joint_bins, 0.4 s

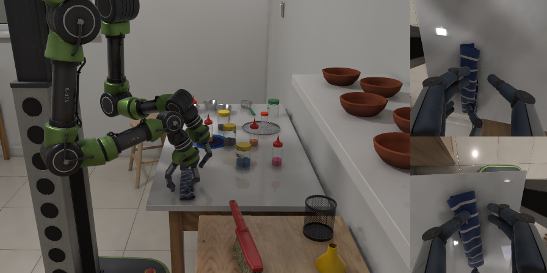R joints -35 -18 119 -15 -76 -150, 325 -71 30, -19 -2 -98, -98 -8 19, 31, tips 0 -24 146, 12 23 147, -12 23 147. L joints -35 -14 120 -21 -80 -141, 361 57 60, -11 -1 -99, 99 8 -11, 31, tips 0 25 146, 12 -23 147, -12 -24 147. Torso joints 618. Base. Camera 507 -1347 728, -7 93 -37, 100 7 -1

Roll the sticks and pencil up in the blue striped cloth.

123 130 126 126 127 133 62 128 128 128 128 128 128 128 128 128 128 128 128 128 128 128 63 128 128 128 128 128 128 128 128 128 128 128 128 128
